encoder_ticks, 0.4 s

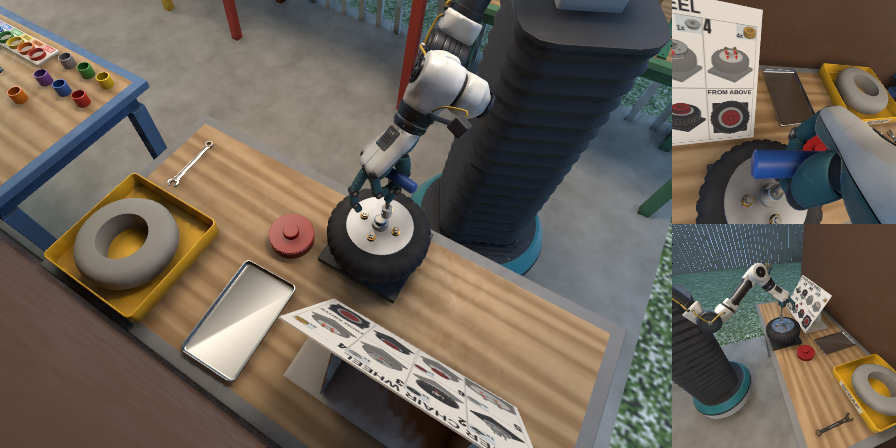R joints 19 23 103 0 -92 64, 513 -404 241, 22 18 -96, 51 -86 -4, 5, tips 19 51 114, 21 36 80, 4 106 126, -10 36 60, -23 38 56. Torso joints 462. Base. Camera 961 -440 887, -51 -7 -86, -13 99 -1
2267,2307,3217,2048,1003,2771,5,19,51,114,21,36,80,4,106,126,-10,36,60,-23,38,56,462,0,0,2048

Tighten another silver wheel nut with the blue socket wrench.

2192,2505,3252,2410,1151,2564,0,21,70,102,18,32,78,4,106,125,-10,39,58,-21,37,52,462,0,0,2048
